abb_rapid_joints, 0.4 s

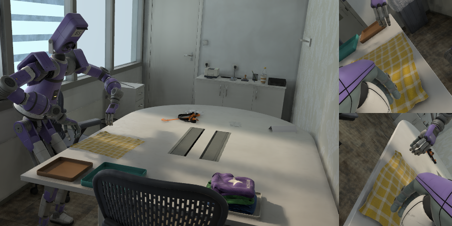R joints 65 85 -88 137 46 -21 -22, 287 -186 79, 28 0 -96, 15 99 4, 33, tips 15 23 124, 21 70 125, 4 70 125, -12 70 122. L joints 53 73 -58 118 93 -48 -56, 338 205 73, 0 0 -100, -9 100 0, 32, tips 15 -23 125, 21 -71 125, 4 -70 126, -12 -71 122. Torso joints 436. Base. Camera 1386 -1893 782, -27 93 -26, 95 29 6
T_ROB_R: MoveAbsJ [64.6,84.7,-88.3,137.0,46.0,-20.6,-21.9], vmax, fine, tool0;
T_ROB_R: g_MoveTo 32.6;
T_ROB_R: Set_thumb [15.2,22.8,124.2];
T_ROB_R: Set_index [21.0,70.4,125.2];
T_ROB_R: Set_middle [3.5,70.5,125.1];
T_ROB_R: Set_ring [-12.2,70.5,122.1];
T_ROB_L: MoveAbsJ [53.3,72.5,-58.1,118.0,93.1,-47.7,-56.1], vmax, fine, tool0;
T_ROB_L: g_MoveTo 32.5;
T_ROB_L: Set_thumb [15.3,-23.1,124.6];
T_ROB_L: Set_index [21.2,-70.6,125.3];
T_ROB_L: Set_middle [3.7,-70.5,125.6];
T_ROB_L: Set_ring [-12.3,-71.4,121.8];
Set_torso [436.5];
Set_base [0.0,0.0,0.0];

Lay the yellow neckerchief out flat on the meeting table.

T_ROB_R: MoveAbsJ [70.5,83.9,-83.2,135.1,62.1,-28.3,-17.5], vmax, fine, tool0;
T_ROB_R: g_MoveTo 33.1;
T_ROB_R: Set_thumb [15.1,22.2,124.5];
T_ROB_R: Set_index [20.9,70.9,125.3];
T_ROB_R: Set_middle [3.6,69.9,125.8];
T_ROB_R: Set_ring [-12.1,70.5,122.0];
T_ROB_L: MoveAbsJ [55.5,74.3,-55.8,120.3,89.9,-46.3,-42.5], vmax, fine, tool0;
T_ROB_L: g_MoveTo 32.6;
T_ROB_L: Set_thumb [15.3,-22.4,124.6];
T_ROB_L: Set_index [21.3,-71.1,125.1];
T_ROB_L: Set_middle [3.6,-70.6,125.6];
T_ROB_L: Set_ring [-12.2,-71.4,121.7];
Set_base [-0.1,-0.2,0.0];
